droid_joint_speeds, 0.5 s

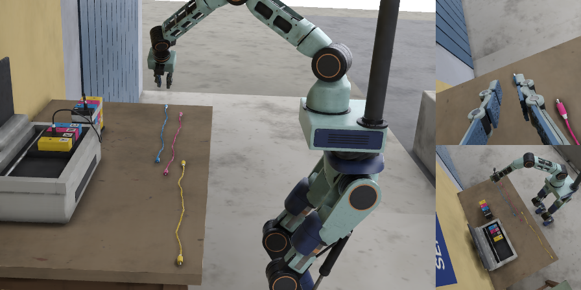R joints 22 53 -4 76 -53 44 -70, 582 -435 120, 2 -67 -74, -99 8 -10, 24. Torso joints 356. Base. Camera 370 1741 737, 0 -93 -37, -100 -1 4

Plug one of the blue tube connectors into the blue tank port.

[-0.04, 0.33, -0.19, -0.09, -0.27, -0.20, 0.12, 0.83, 0.000, 0.000, 0.000, 0.000]
